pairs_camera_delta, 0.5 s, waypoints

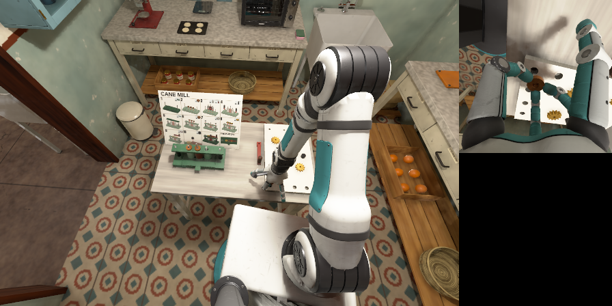R 200 139 938, 0 50 87, 70 -62 36, 25, tips 0 -20 132, 93 -31 143, 12 17 132, -12 16 132, -95 -31 143. Base. Camera 926, 0 -50 -87

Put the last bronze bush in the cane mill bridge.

position x=-80 y=-65 z=-32 rotation rx=-0.2 ry=+0.0 rz=+0.0 grip=-14 thumb thumb_x=+0 thumb_y=+6 thumb_z=-3 index index_x=-3 index_y=+1 index_z=+2 middle middle_x=-3 middle_y=-4 middle_z=-3 ring ring_x=+2 ring_y=-3 ring_z=-3 little little_x=-2 little_y=-1 little_z=-1 | base forward=+1 left=-1 turn_left=+0.0
